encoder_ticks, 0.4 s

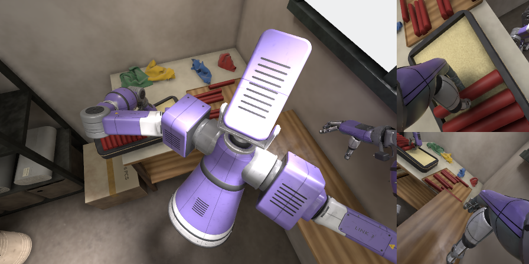R joints 68 94 -15 125 125 -79 -24, 330 -270 372, 0 0 -100, 47 88 0, 96, tips 15 -12 123, 21 106 124, 4 106 125, -13 107 122. L joints 105 133 -112 115 91 -56 -47, 91 530 79, -43 20 -88, -80 37 47, 11, tips 15 -29 124, 15 -65 125, 7 -45 63, -10 -43 56. Torso joints 454. Base. Camera -229 -63 1006, 41 30 -86, 60 -80 0
2822,3112,1877,3465,3475,1150,1778,96,15,-12,123,21,106,124,4,106,125,-13,107,122,3244,3561,775,3352,3079,1410,1518,11,15,-29,124,15,-65,125,7,-45,63,-10,-43,56,454,0,0,2048

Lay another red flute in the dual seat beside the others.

2822,3112,1877,3465,3475,1150,1778,96,15,-12,123,21,106,124,4,106,125,-13,107,122,3241,3564,783,3354,3083,1405,1517,13,15,-28,124,15,-67,125,7,-45,63,-10,-43,56,454,0,0,2048
